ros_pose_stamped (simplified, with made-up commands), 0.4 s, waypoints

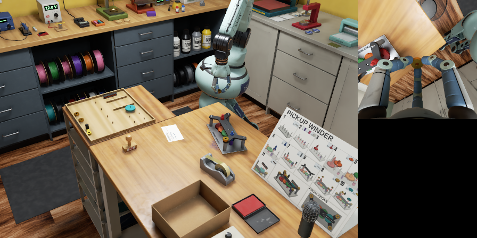R 37 -412 944, 0 1 -100, 22 98 1, 21, tips 0 -19 146, 15 9 146, -15 10 146. Base. Camera 611 -1877 1824, -40 73 -56, 87 48 1
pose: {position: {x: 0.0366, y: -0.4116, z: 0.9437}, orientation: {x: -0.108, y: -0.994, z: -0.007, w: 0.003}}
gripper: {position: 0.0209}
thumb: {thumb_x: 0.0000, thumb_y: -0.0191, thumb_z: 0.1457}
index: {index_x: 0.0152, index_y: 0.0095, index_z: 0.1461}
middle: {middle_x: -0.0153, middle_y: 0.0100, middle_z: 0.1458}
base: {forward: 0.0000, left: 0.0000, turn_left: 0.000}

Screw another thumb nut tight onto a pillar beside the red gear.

pose: {position: {x: 0.0361, y: -0.4114, z: 0.9439}, orientation: {x: -0.108, y: -0.994, z: -0.007, w: 0.003}}
gripper: {position: 0.0055}
thumb: {thumb_x: 0.0000, thumb_y: -0.0129, thumb_z: 0.1429}
index: {index_x: 0.0070, index_y: 0.0043, index_z: 0.1423}
middle: {middle_x: -0.0071, middle_y: 0.0059, middle_z: 0.1418}
base: {forward: 0.0497, left: -0.0521, turn_left: 0.000}
